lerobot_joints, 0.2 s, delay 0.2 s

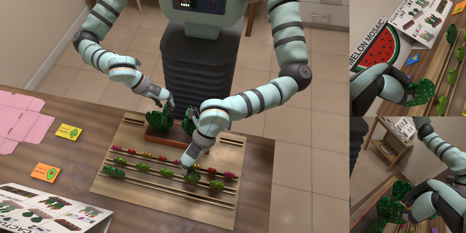R joints 49 37 -41 105 108 -89 -2, 412 -38 218, -5 5 -100, 2 100 5, 14, tips 12 26 104, 18 52 105, 3 53 105. L joints 57 34 -49 83 64 -75 51, 588 91 177, 1 0 -100, -92 39 -1, 4, tips 13 -31 104, 18 -47 105, 3 -48 105. Torso joints 321. Base. Camera 899 179 934, -53 -20 -83, -27 96 -6
{"right_j1.pos": 49.3, "right_j2.pos": 36.9, "right_j3.pos": -40.9, "right_j4.pos": 104.6, "right_j5.pos": 108.1, "right_j6.pos": -88.7, "right_j7.pos": -1.6, "right_grip.pos": 17, "right_thumb_x.pos": 12.3, "right_thumb_y.pos": 26.4, "right_thumb_z.pos": 103.9, "right_index_x.pos": 17.9, "right_index_y.pos": 52.4, "right_index_z.pos": 105.1, "right_middle_x.pos": 3.3, "right_middle_y.pos": 53.0, "right_middle_z.pos": 104.9, "left_j1.pos": 57.2, "left_j2.pos": 33.7, "left_j3.pos": -49.0, "left_j4.pos": 82.7, "left_j5.pos": 64.2, "left_j6.pos": -74.6, "left_j7.pos": 50.8, "left_grip.pos": 5, "left_thumb_x.pos": 12.6, "left_thumb_y.pos": -30.9, "left_thumb_z.pos": 104.1, "left_index_x.pos": 17.7, "left_index_y.pos": -46.8, "left_index_z.pos": 105.3, "left_middle_x.pos": 3.5, "left_middle_y.pos": -48.5, "left_middle_z.pos": 104.9, "t1.pos": 320.6, "forward.pos": 0.0, "left.pos": 0.0, "turn_left.pos": 0.0}

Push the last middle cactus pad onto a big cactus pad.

{"right_j1.pos": 49.5, "right_j2.pos": 40.3, "right_j3.pos": -38.3, "right_j4.pos": 100.3, "right_j5.pos": 99.4, "right_j6.pos": -83.6, "right_j7.pos": 8.6, "right_grip.pos": 25, "right_thumb_x.pos": 12.3, "right_thumb_y.pos": 23.4, "right_thumb_z.pos": 103.9, "right_index_x.pos": 17.9, "right_index_y.pos": 55.4, "right_index_z.pos": 105.1, "right_middle_x.pos": 3.3, "right_middle_y.pos": 56.0, "right_middle_z.pos": 104.9, "left_j1.pos": 55.2, "left_j2.pos": 44.9, "left_j3.pos": -47.0, "left_j4.pos": 93.2, "left_j5.pos": 83.6, "left_j6.pos": -72.1, "left_j7.pos": 26.1, "left_grip.pos": 0, "left_thumb_x.pos": 13.4, "left_thumb_y.pos": -34.3, "left_thumb_z.pos": 103.2, "left_index_x.pos": 17.4, "left_index_y.pos": -43.9, "left_index_z.pos": 104.3, "left_middle_x.pos": 3.5, "left_middle_y.pos": -47.6, "left_middle_z.pos": 104.6, "t1.pos": 321.7, "forward.pos": 0.1, "left.pos": 0.1, "turn_left.pos": 0.0}
